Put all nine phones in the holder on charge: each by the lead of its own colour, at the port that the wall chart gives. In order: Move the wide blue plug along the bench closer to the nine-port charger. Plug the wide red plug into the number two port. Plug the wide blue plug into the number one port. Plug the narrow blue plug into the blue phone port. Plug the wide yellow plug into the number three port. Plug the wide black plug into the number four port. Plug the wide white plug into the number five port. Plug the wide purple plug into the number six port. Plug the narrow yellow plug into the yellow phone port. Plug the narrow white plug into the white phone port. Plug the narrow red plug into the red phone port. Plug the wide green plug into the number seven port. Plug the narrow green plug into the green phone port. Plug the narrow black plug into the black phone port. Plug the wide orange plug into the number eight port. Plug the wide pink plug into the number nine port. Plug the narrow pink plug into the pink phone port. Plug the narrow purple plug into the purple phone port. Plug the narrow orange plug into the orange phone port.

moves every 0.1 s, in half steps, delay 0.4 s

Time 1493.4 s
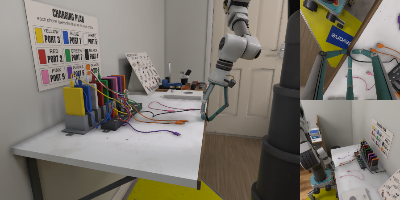C514 R556566440475597508408474528020t500480701i512507700m486507700e604446504

Rt500508498
Rt500507500
Rt500504502
Rt500504502
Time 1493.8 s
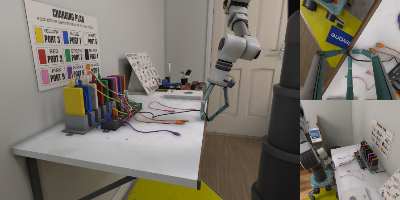C514 R556566440475597508408474528019t500481698i512507700m486507700e604446504

Rt500504501
Rt500505499
Rt500506497
Rt500503497
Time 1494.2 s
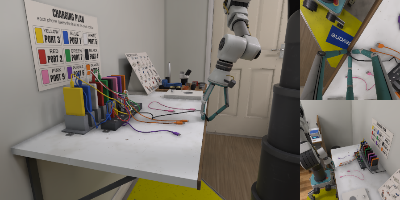C514 R556566440476597508407474528019t500481701i512507700m486507700e604446504

Rt500502498
Rt500503497
Rt500504498
Rt500506498
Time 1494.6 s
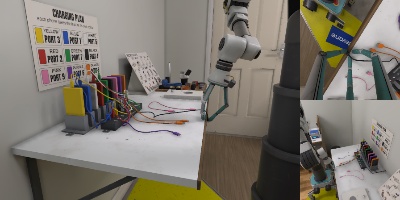C514 R556566440476597508407474528019t500481700i512507700m486507700e604446504

Rt500506500
Rt500504502
Rt500504502
Rt500504501
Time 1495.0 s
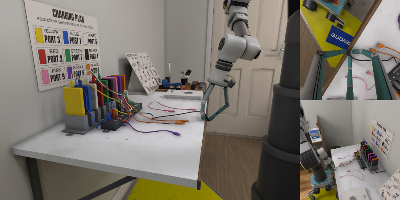C514 R556566440475597508408474528019t500482698i512507700m486507700e604446504

Rt500505499
Rt500507497
Rt500505497
Rt500503497
